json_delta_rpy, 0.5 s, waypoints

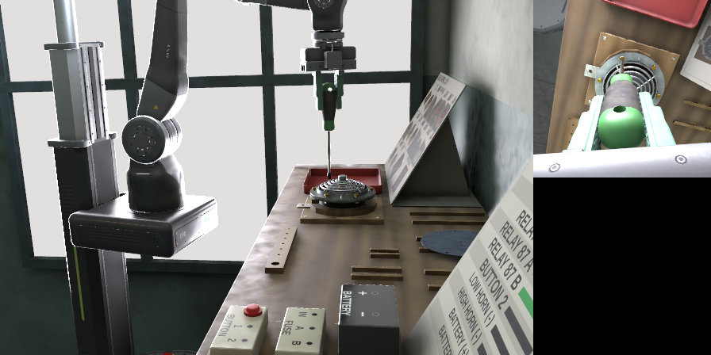R 524 -8 231, 0 0 -100, 83 56 0, 31. Base. Camera 893 -1253 378, -38 90 -23, 93 38 -4

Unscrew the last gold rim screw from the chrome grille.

{"arm": {"position": {"x": -4.7, "y": -0.1, "z": 1.6}, "rotation": {"roll": 0.0, "pitch": 0.0, "yaw": -62.3}, "grip": 0.19}, "base": {"forward": 0.0, "left": -0.1, "turn_left": 0.0}}
